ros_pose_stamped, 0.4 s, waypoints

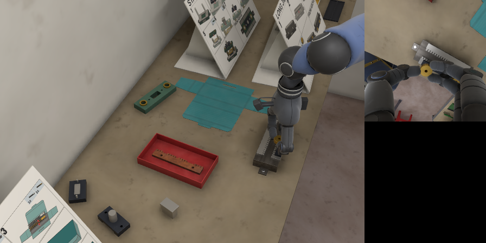R 494 -128 81, 0 1 -100, 70 -71 -1, 16, tips 0 -21 159, 15 19 160, -15 16 159. Base. Camera 86 670 987, 50 -52 -69, -73 -69 -1
pose: {position: {x: 0.4941, y: -0.1284, z: 0.0811}, orientation: {x: -0.926, y: -0.379, z: -0.001, w: 0.003}}
gripper: {position: 0.0158}
thumb: {thumb_x: 0.0000, thumb_y: -0.0208, thumb_z: 0.1586}
index: {index_x: 0.0152, index_y: 0.0188, index_z: 0.1598}
middle: {middle_x: -0.0152, middle_y: 0.0163, middle_z: 0.1594}
base: {forward: 0.0000, left: 0.0000, turn_left: 0.000}

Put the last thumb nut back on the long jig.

pose: {position: {x: 0.4931, y: -0.1362, z: 0.0608}, orientation: {x: -0.896, y: -0.444, z: 0.000, w: 0.001}}
gripper: {position: 0.0012}
thumb: {thumb_x: 0.0000, thumb_y: -0.0146, thumb_z: 0.1558}
index: {index_x: 0.0152, index_y: 0.0126, index_z: 0.1571}
middle: {middle_x: -0.0152, middle_y: 0.0128, middle_z: 0.1585}
base: {forward: -0.0004, left: 0.0004, turn_left: -0.001}
